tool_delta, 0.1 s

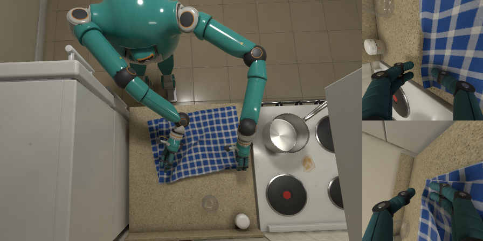R -84 1100 -5, -33 37 -87, -24 86 45, 28, tips 0 -23 146, 12 22 147, -12 22 147. L 265 1115 11, 2 80 -60, -8 60 80, 35, tips 0 27 145, 12 -26 146, -12 -26 146. Camera 1152, -1 98 19, 100 1 0

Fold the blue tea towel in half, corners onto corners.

R497493509504497502501t500500500i500501500m500500500 L501489508502500500501t500500500i500499500m500499500
